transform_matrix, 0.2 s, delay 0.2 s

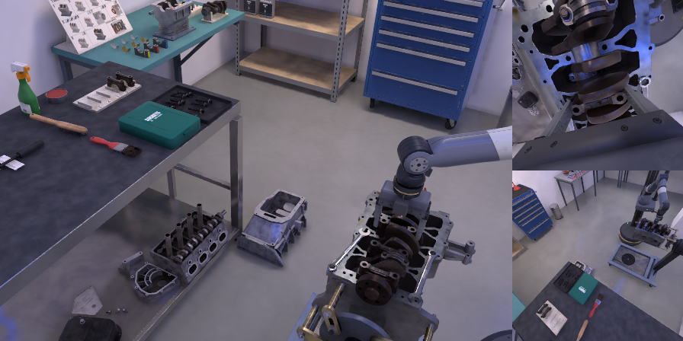R 647 149 999, 0 0 -100, -98 19 0, 95. Base. Camera 744 1148 1864, 21 -77 -60, -96 -28 2
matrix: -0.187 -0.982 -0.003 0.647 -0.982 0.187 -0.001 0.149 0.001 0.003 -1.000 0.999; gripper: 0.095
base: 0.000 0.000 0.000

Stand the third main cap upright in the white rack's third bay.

matrix: -0.187 -0.982 -0.003 0.647 -0.982 0.187 0.001 0.150 0.000 0.003 -1.000 1.011; gripper: 0.085
